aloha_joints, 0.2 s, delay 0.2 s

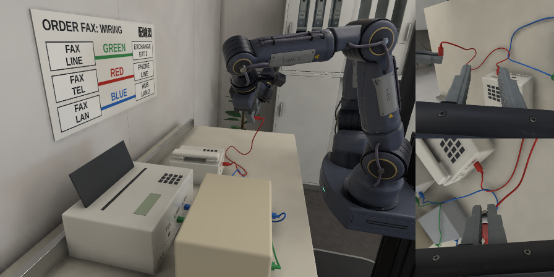R joints -70 32 -62 97 38 57 23, 466 -8 219, 23 44 -87, -42 -76 -49, 7. L joints -21 23 -47 73 33 105 151, 443 236 290, -13 -64 -75, 13 74 -66, 35. Torso joints 417. Base. Camera 373 1021 492, 24 -91 -34, -97 -26 2
[-0.371, 0.401, -0.817, 1.274, 0.572, 1.841, 2.627, 0.32, -1.218, 0.552, -1.090, 1.698, 0.659, 0.987, 0.396, 0.06, 0.417, 0.000, 0.000, 0.000]

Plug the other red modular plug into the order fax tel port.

[-0.406, 0.396, -0.827, 1.300, 0.675, 1.792, 2.823, 0.32, -1.079, 0.611, -0.866, 1.613, 0.857, 0.988, 0.171, 0.00, 0.417, 0.000, 0.000, 0.000]
